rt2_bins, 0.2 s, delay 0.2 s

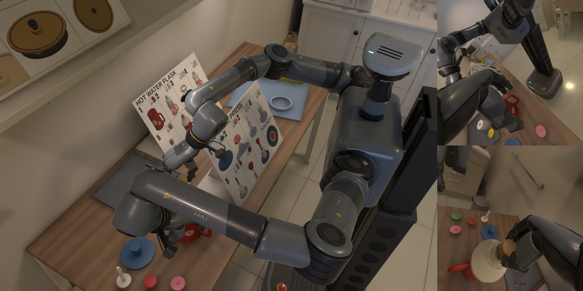R 524 272 270, 0 0 -100, 79 61 0, 31, tips 16 21 123, 26 69 124, 6 68 124, -14 43 56. L 425 452 306, 0 0 -100, 38 92 0, 71, tips 17 -3 124, 28 -90 125, 6 -90 124, -13 -40 67. Base. Camera 212 836 1055, 23 -67 -71, -95 -33 0

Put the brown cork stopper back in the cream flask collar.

0 128 128 125 128 128 128 211 128 128 128 128 128 128 128 128 128 128 128 128 128 128 128 128 128 128 66 128 128 128 128 128 128 128 128 128 128 128 128 128 128 128
